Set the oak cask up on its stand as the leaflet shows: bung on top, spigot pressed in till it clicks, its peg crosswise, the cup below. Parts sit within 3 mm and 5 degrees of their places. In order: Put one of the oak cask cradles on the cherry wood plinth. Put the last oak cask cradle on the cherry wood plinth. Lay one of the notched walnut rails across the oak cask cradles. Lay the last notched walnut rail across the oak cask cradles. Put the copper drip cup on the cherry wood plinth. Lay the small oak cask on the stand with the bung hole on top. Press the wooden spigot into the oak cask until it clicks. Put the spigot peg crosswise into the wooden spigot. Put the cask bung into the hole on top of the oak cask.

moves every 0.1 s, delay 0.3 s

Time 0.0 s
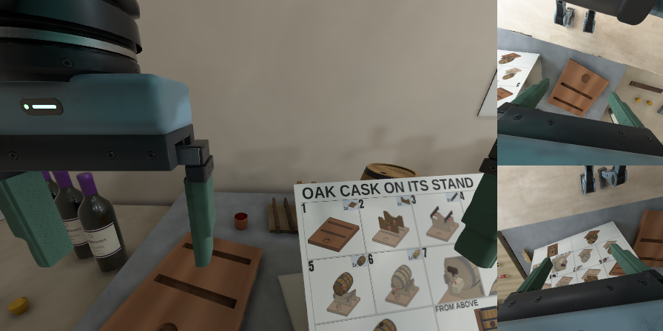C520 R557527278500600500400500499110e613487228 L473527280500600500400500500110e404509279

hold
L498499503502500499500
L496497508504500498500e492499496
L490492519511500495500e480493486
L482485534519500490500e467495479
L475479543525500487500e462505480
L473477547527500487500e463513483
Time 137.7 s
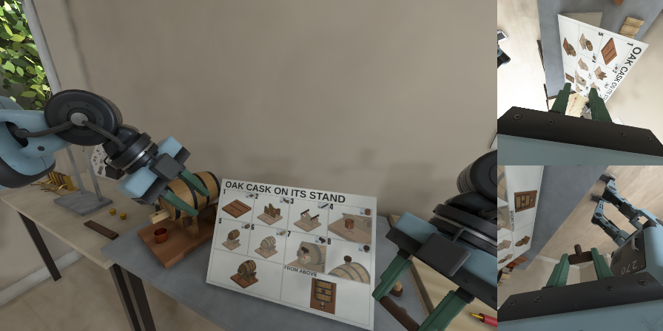C520 R544564290449584482539505408041e628513245 L475545328556579524540449576034e380522272

R458475519474526504500 L538487473509522502500
R459476523473525504500e470488525 L536490475508520502500
R461478526473523503500e470492525 L533493479507518501500
R471484522480516502500e476495520 L524499488505511500500
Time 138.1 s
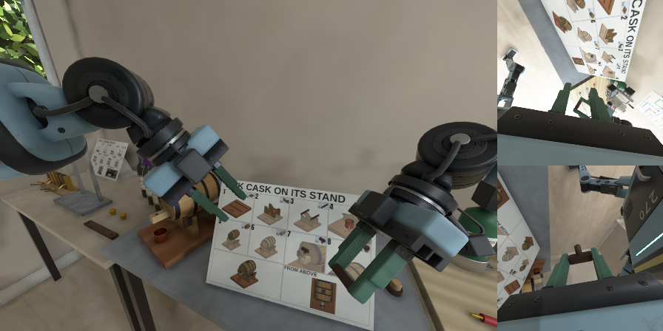C520 R526553295436573477500470405041e617503253 L493539315559580515566442548034e390518278

R482490515488510501500 L514503495502505500500
R492495508494505501500 L506503498501502500500
hold
R500500500
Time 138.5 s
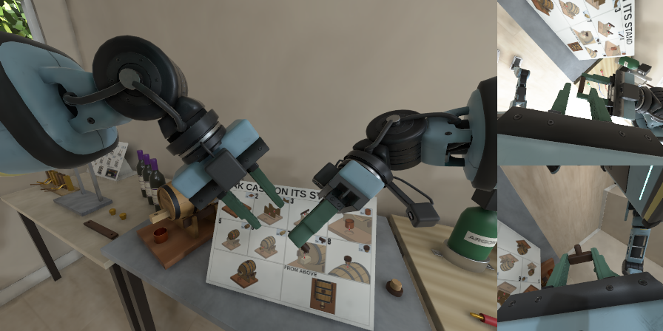C520 R511544305427563474476440424041e604499263 L505537307560580509575440527034e399515282

hold
hold
L500501501499499498500
L501502502498498496500
L504505504498497495500
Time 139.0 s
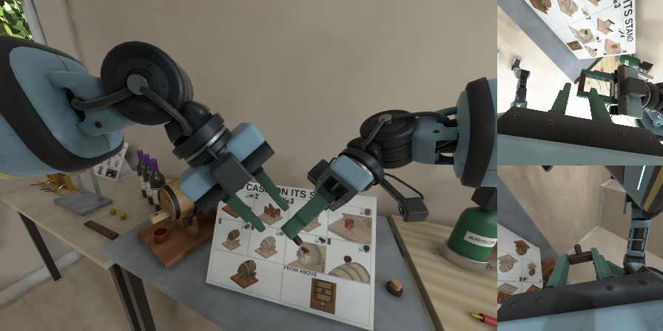C520 R510544306426561474475437426041e603499264 L506537307560580509576440526034e400515283

L508509504498497495500
L512514504498498496500
L514515503499499497500
L511512502
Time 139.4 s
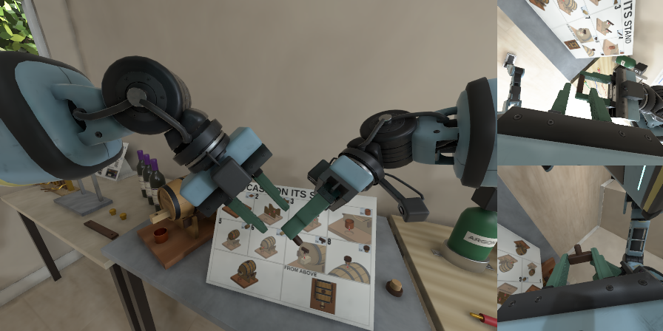C520 R510544306426561474475437426041e603499264 L507539308564576509571436530034e399517283

L507508501
L503504500
hold
L500500500
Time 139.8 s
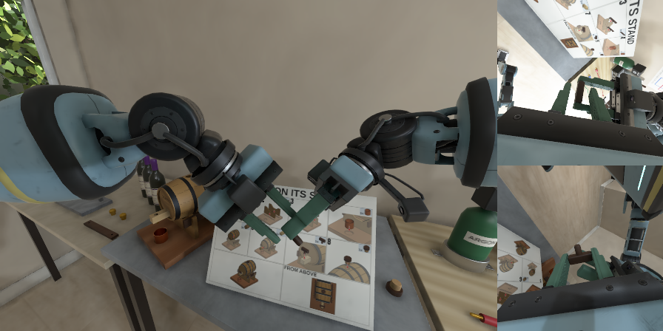C520 R510544306426561474475437426041e603499264 L512544309567574509569435532034e401520285

L500500500500500500466
hold
L500500500
hold
hold
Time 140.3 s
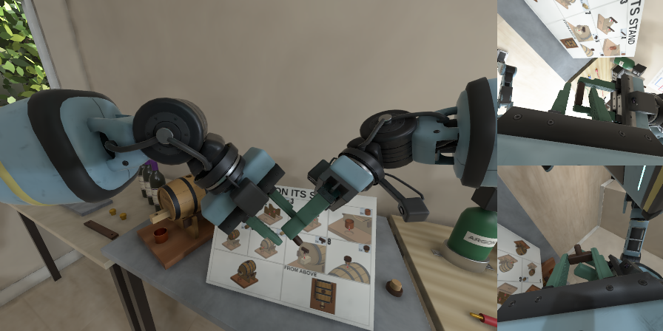C520 R510544306426561474475437426041e603499264 L513545309567574509568434532034e402521286

hold
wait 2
R500500500500501501515
hold
R500500500500500500500
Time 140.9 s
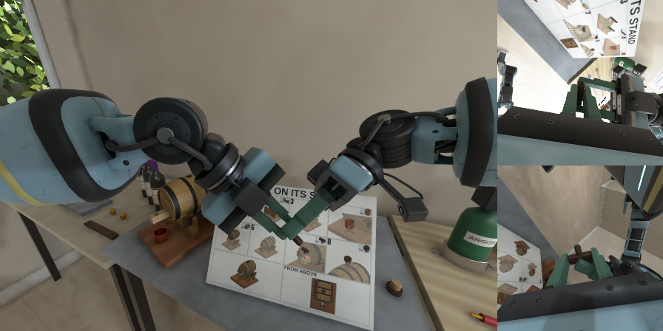C520 R510544306426562473475438426041e602499264 L513545309566574509569435532012e402521286

hold
hold
hold
R504497501
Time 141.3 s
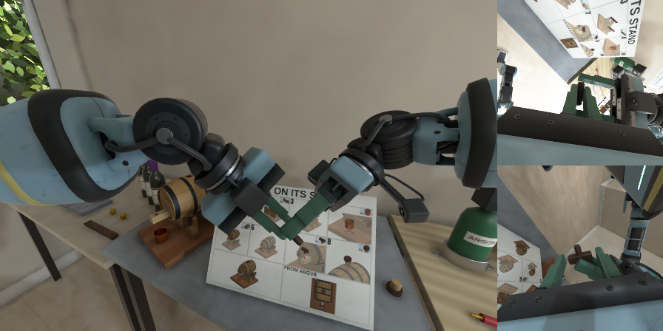C520 R510544306425561474474437426056e603499264 L513545309567574509569434532012e402521286

R510492503 L500499500
R520486505 L499498500
R528484505 L496497501500500501500e497496497
R526490500 L486496505500498503500e494493494
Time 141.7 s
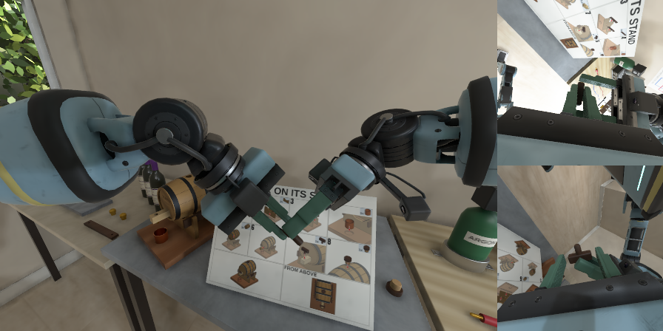C520 R511543306426561474475437426056e603499264 L513545309567574509568434532012e402521286

R519500495 L475497512501496506500
R514506492 L464504523502494511500
R513507492 L457513532503492515500
R514508491 L455517536504490517500
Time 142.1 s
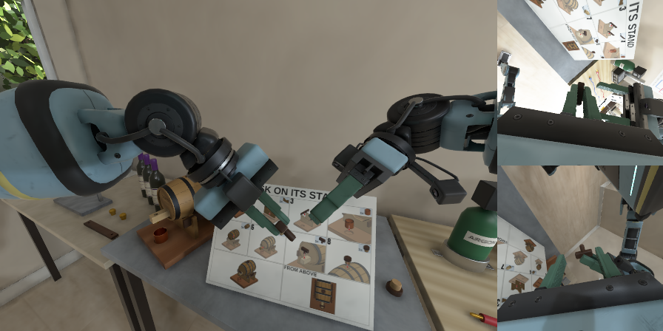C520 R521538307425561474475438426056e607499260 L508544311564576511570436533012e400519284

R515508491 L454518537504489517500
R514508490 L455517536505490517500
R514509490 L454517536505490517500e499493496
R514509491 L454516536505489517500
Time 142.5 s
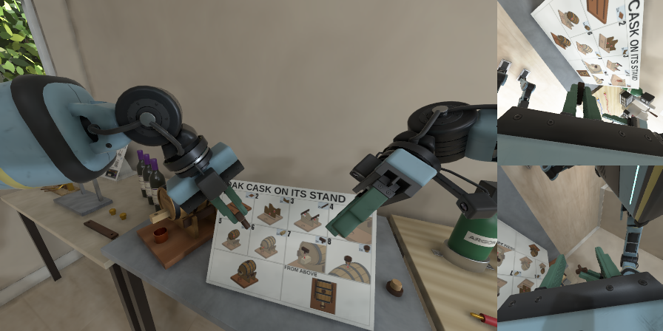C520 R527541304425561474475438426056e613501256 L493548322547586520577449539012e396517281

R514508490e513510491 L454516537505489517500
R514509490 L454517536506490517500
R514508491 L455516536506490517500
R514508491 L455515536506489517500
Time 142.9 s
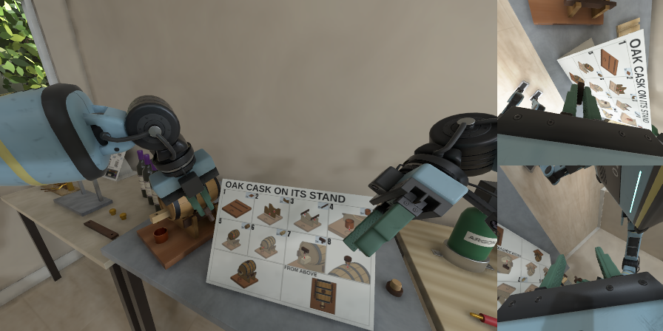C520 R534545299425561474475438426056e618504252 L470556340518593532581468550012e395515280

R514508491 L455515536506489516500
R515509490 L455515535507490516500e509502506
R515509489499499500500 L454515535507490517500e511503507
R519512487 L454514536507490517500e513505508
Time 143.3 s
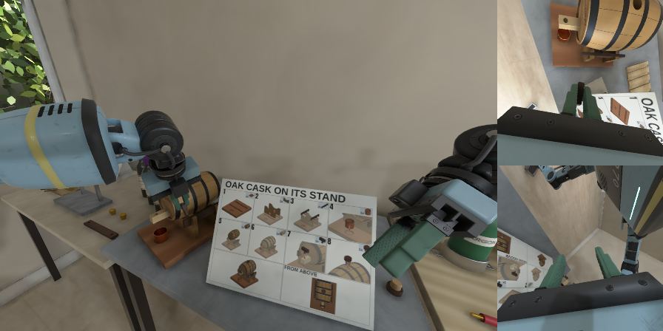C520 R540548295425561474475438426056e624508247 L450563355489591540578483560012e397516281

R522514486 L455515536507490516500e514511511
R520511488 L457516534508491516500e514515512
R514508491 L461519530507492514500e515516512
R506504495 L476520520505495509500e510514508
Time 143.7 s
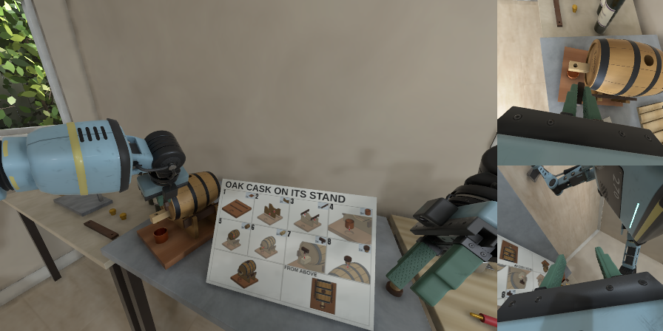C520 R547553290426561473475437427056e629513242 L430569370462581544571495570012e401518284

L492518508e504510505
L499513502e500508503
L501505500
L501500500500500500500
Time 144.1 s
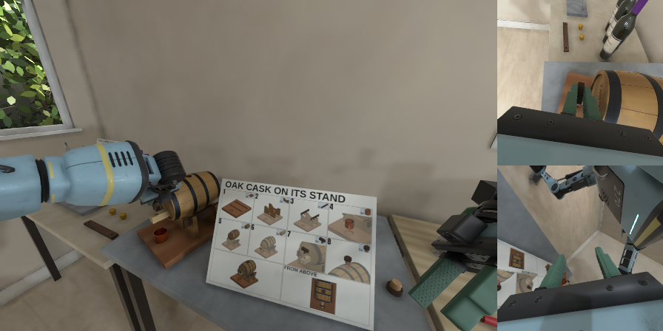C520 R552556287426561473475437426056e633519236 L417577380445570546564500577012e407524289

hold
L500501500
L500502499499500500500
L500504498498500499500
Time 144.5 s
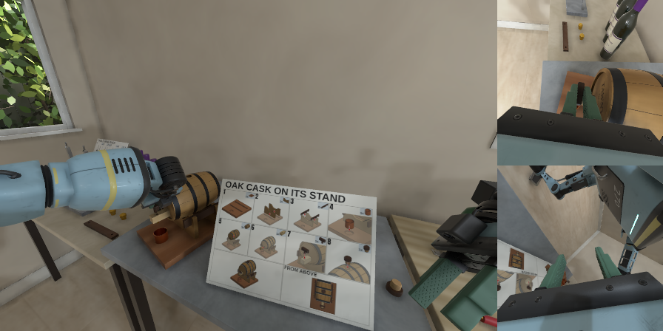C520 R552556287426561473475437426056e633518236 L417579381444569546564500577012e407526290

L500505499
L500505500
L500505500
L500506500
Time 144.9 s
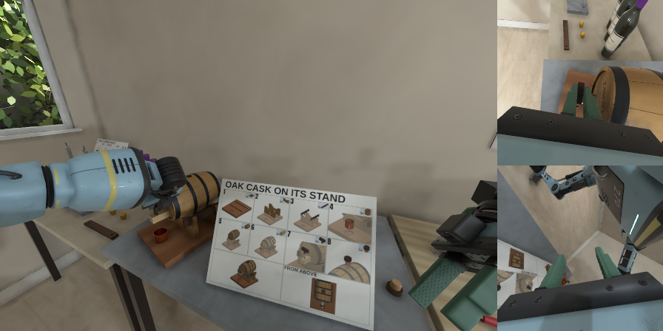C520 R552556287426561473475437426056e633518237 L417580380445571545564501577012e407526290

hold
hold
hold
L500503500
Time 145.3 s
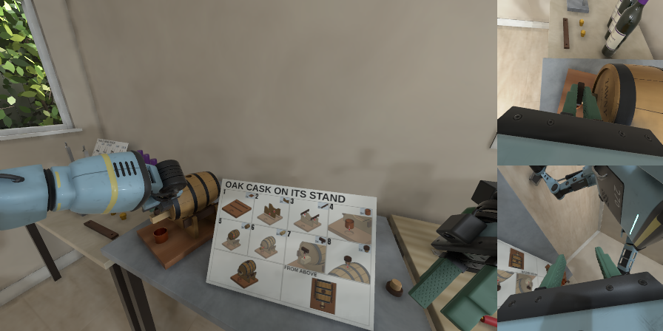C520 R552556287426561473475437426056e633518237 L417582380445571545564501577012e407527290

L500507501
L500508501
L500506500
hold
hold
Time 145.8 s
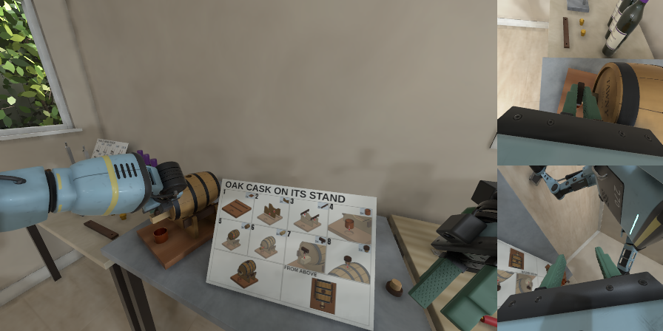C520 R552556287426561473475437426056e633518237 L417584380445571545564501577012e407528290

L500502500500500500519
hold
hold
hold
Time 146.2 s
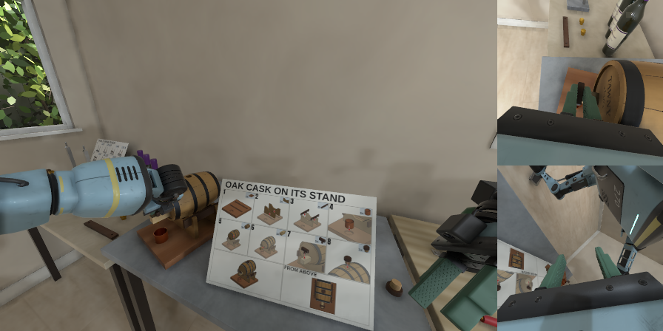C520 R552556287426561473475437426056e633518237 L417585380445570545564501577012e407529291

hold
hold
R501501501 L502496497
R502502502501500499500 L506490492
R507506507502500498500 L511478481
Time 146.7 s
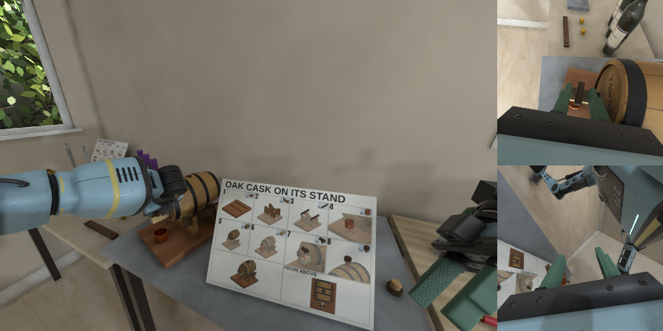C520 R552556287426561473475437426056e633518237 L417585380445570545564501577031e407529291

R513510512504500496490 L514469470499500499500
R518515517506500494500 L515463462499501498500
R521518521507500492500 L513464459499502496500e481471479
R522519522507499492500 L512465458498502494500
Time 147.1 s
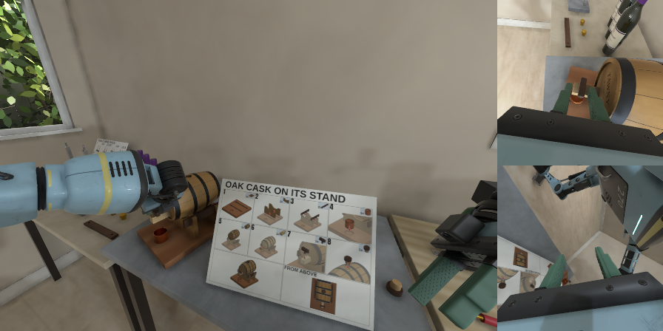C520 R554558289427563474474439425056e633518237 L420579375445570545564501577031e405525289

R522519523507499492500 L512466456498503493500
R522519523507499492500e497501508 L513467456498504492500e475488477
R522519522507499492500 L513466457498505491500e475495479
R524520524508499491500 L514466456497505489500
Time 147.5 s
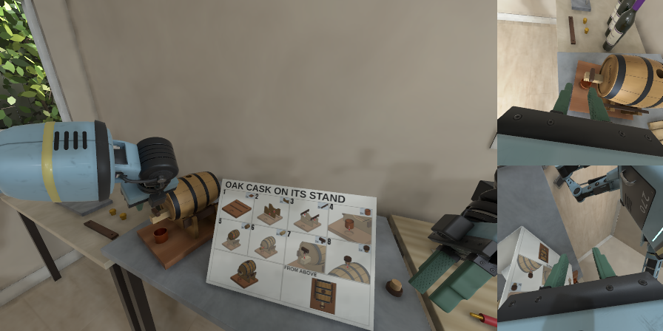C520 R563565298434573480469450419046e632517239 L426563357451574546566497575031e397514280

R526521526508499490500 L516466457497505488500
R530524530509499488500 L519468459497507486500e482500484
R534528534510499487500 L522470462496508485500e483504487
R536529537511498486500 L522477471496508484500
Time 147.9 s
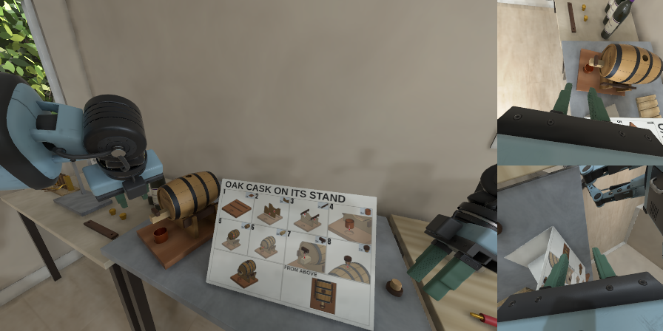C520 R573573308444582488465463414046e631517243 L431548339466581547571489570031e386509270

R537530537510498486500 L524484481496508483500e491508497
R535533536510498486500 L526488489496509480500e492515503
R531536533509498487500 L527492494496510480500e493516504
R518534522506499491500 L521496498497508484500
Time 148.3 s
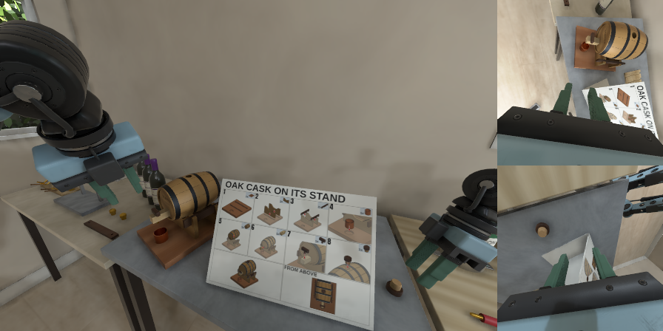C520 R588585323461592500462483409046e627517250 L440537325490588546574476562031e380510264

R506529510 L514499500498505490500
R500517503501500499500 L506500501499502495500
hold
hold
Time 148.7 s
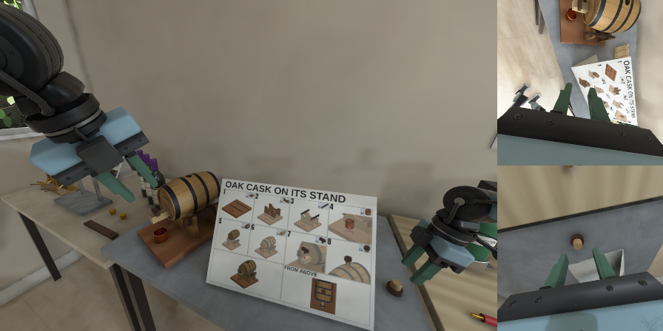C520 R598600335475596508462498407046e623519258 L450534322518589541573460555031e377515265

hold
R498504501 L500500500
R496510503501500500500
R494518504
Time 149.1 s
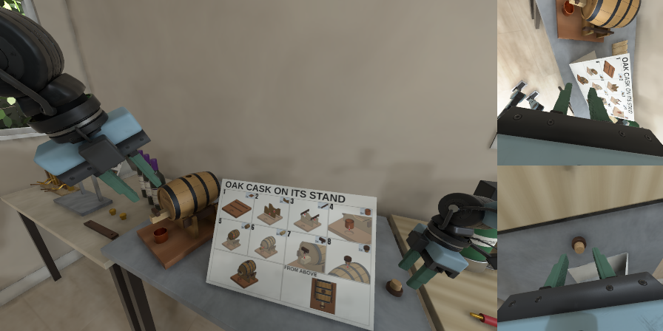C520 R598602335475597509462499407046e623521260 L451534323521589540573458554031e377516265

R493522503
R494519503
R496513502500500500460
R498508501500500500460e501506501
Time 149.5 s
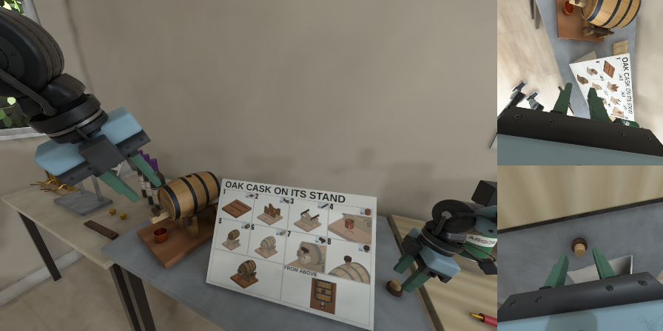C520 R596608336476596509462499407046e622522262 L451534323521589540573458554031e377516265

R500503500501500500460
hold
R500499500
hold
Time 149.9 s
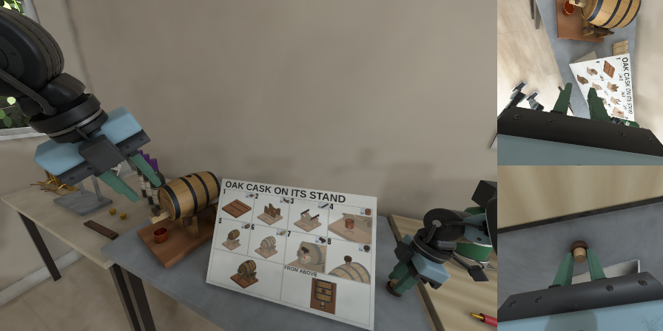C520 R594613337476596510462500407022e621525265 L451534323521589540573458554031e377516265

R500497500
R500493500
R500488500
R500482500
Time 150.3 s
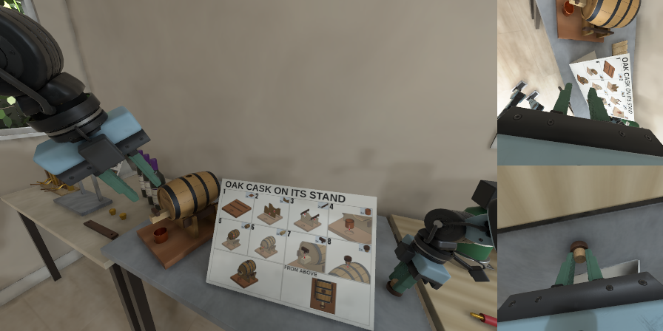C520 R594613337476596510462500407021e621525264 L451534323521589540573458554031e377516265

R500479500
R500485500
hold
hold
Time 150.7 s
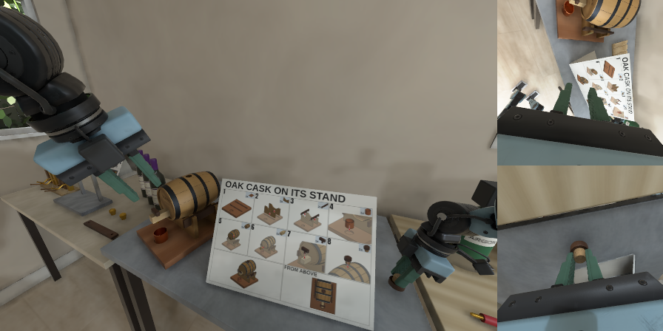C520 R595606337476596510462500407021e621523263 L451534323521589540573458554031e377516265

hold
R498495498501498502500 L503500499499500498500
R496487495502494505500 L509501497498500496527
R490473489506487510500 L519502493496498492500
R483460484510481515500 L529502490494497487500
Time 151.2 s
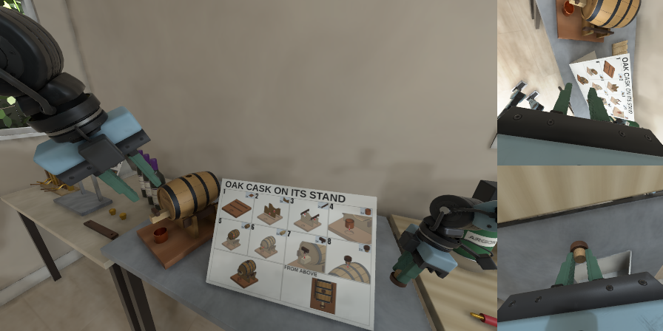C520 R595604337476596510462500407021e621521262 L451534323521589540573458554031e377516265

R477452480514477517500 L534502488493497485500
R472451479516477518500 L535502488492498485500
R467453480518478518500e518519473 L534502488491498485500
R464456481519479517500e515520477 L533503489491498486500
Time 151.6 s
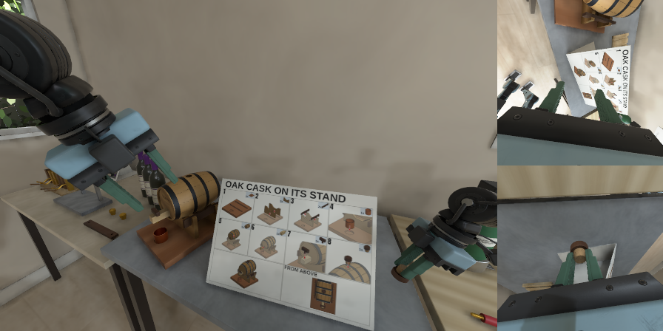C520 R590593333461591513479505402021e628522253 L459535320531588536566453559058e378517267

R459460480519481516500 L532502489491498486500
R455464481519483516500 L530501489491498487500
R451468483520485515500 L527501490491498488500
R449472484520487514500 L526501491492499489500
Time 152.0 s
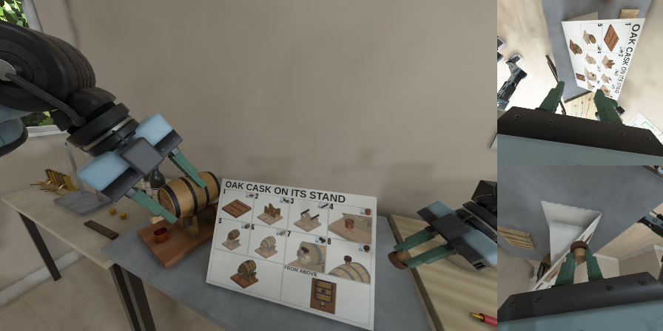C520 R577573324435574517508529405021e636530241 L474536315548583527553448567058e380519271

R448475484519490513500 L525501491492499490500
R447477484519491512500 L524501491492499491500
R446479485519492512500 L523501492493499491500e506503506
R445480486519493512500 L521502493493500491500
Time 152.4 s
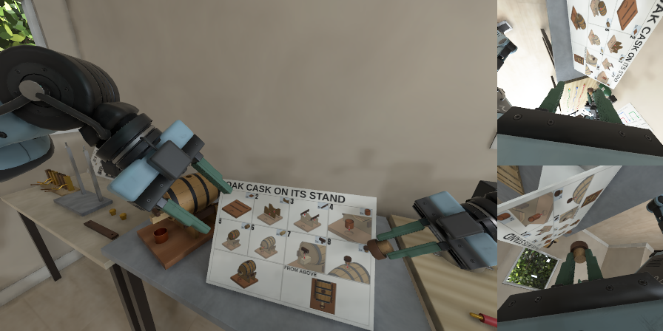C520 R556559316417552519519558421021e638533237 L486537311562576518541448575058e383522275

R445481486519494512500e493503521 L520503494493500492500
R447483486518495511500e490504526 L520504495494500494500
R457488489514497509500e491505524 L517504497496500496500
R470492493510498506500e492506520 L513505498
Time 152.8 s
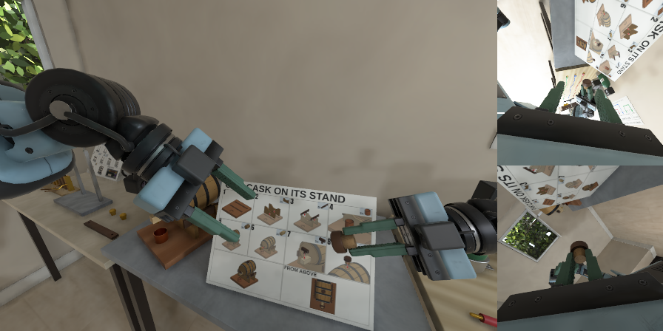C520 R534550309407532520516581443021e637533241 L496537307572569511534452581058e386524278

R484496496505499503500 L507505499499500499500
R494498499
hold
hold
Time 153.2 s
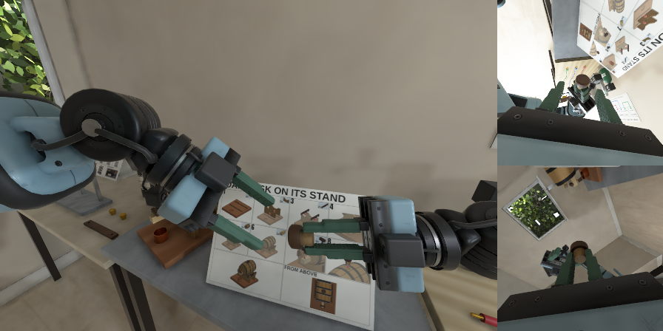C520 R515544304403516519508592463021e633534250 L504539305576565506531455584058e390525281

hold
hold
hold
R500501501
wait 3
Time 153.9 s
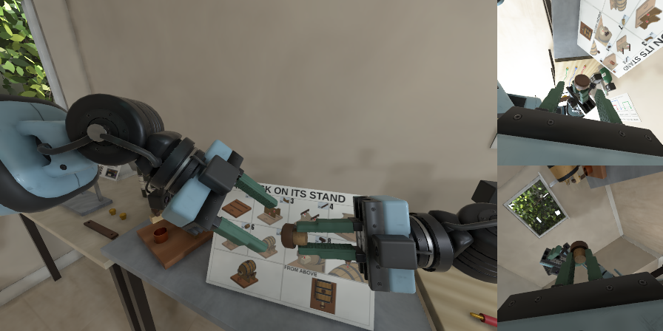C520 R514543304403515519507593464021e632534252 L504540305576564506531455584058e390526281

L503502502
L507506504500501499500
R500500500 L514512505500502499500
L519515504500502499500
L518514503
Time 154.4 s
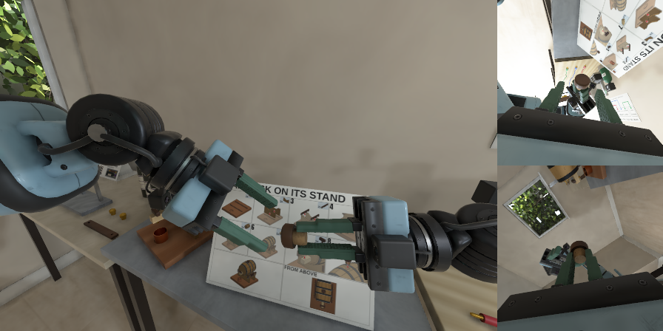C520 R514544304403515519507593464021e632535252 L505540306576564506531455584058e390526281

L513511501
L507506500
hold
hold
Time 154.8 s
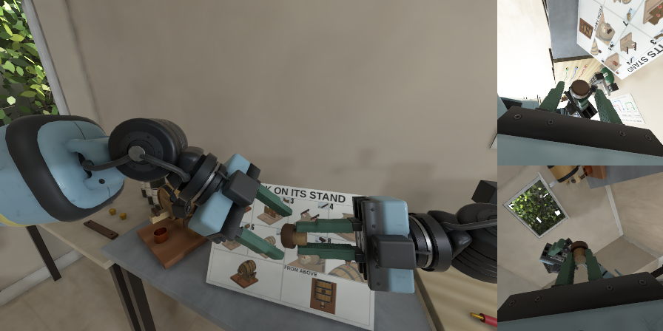C520 R514544304403515519507593464021e632534252 L511545307577563504532455583058e395528285

L500500500500500500460
L500500500500500500460
L500500500500500500460
L500500500500500500460
L500499500500500500490
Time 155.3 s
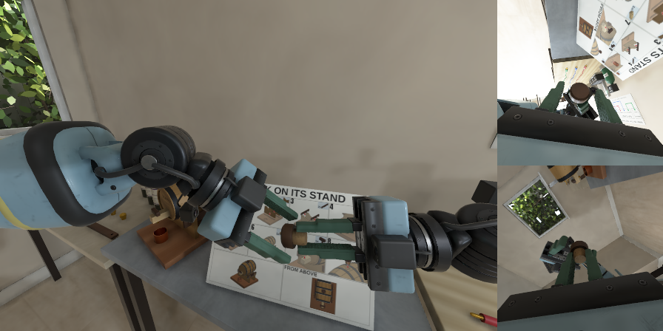C520 R514544304403515519507593464021e632534252 L513547307577563504532455583057e396528286

L500499500500500500490
L500500500500500500490
L500500500
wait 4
R500500500500500500516
hold
hold
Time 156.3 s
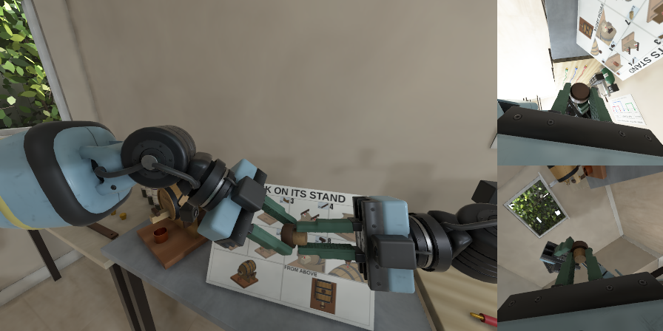C520 R514544304403515519507593464021e632535252 L513547307577563504532455583035e397528286

hold
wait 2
R505499499
R512498497
R525498494 L499498500
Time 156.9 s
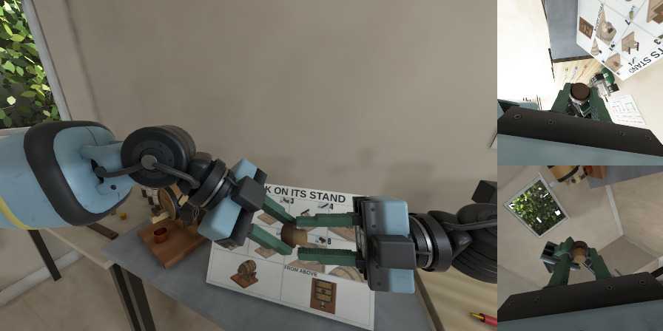C520 R514544304403515519507593464037e632535252 L513547307577563504532455583035e397528286

R533498492 L496497501501500500500
R529499492 L487494508505501501500
R519502494 L478493517510502502500
R511504495 L470496532518504504500
